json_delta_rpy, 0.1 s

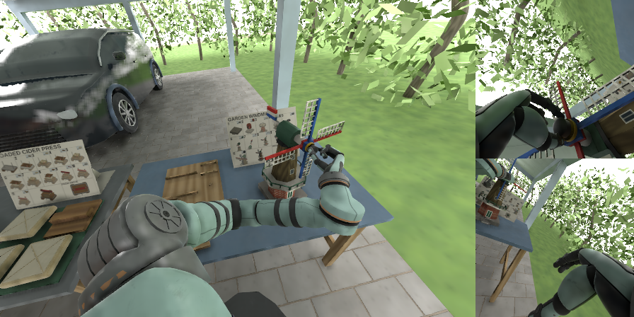R 331 -439 241, 21 35 -91, 87 35 34, 75, tips 13 -4 105, 18 83 105, 4 83 105. L 523 207 355, 33 94 -1, -91 32 -26, 6, tips 3 -26 104, 22 -52 106, 6 -37 58. Base. Head 48 36. Camera 112 63 667, 47 60 -65, 74 -67 -9

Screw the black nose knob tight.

{"left": {"grip": 0.00, "thumb": {"thumb_x": -3.4, "thumb_y": 5.5, "thumb_z": 1.1}, "index": {"index_x": 3.3, "index_y": -4.6, "index_z": 2.1}}}
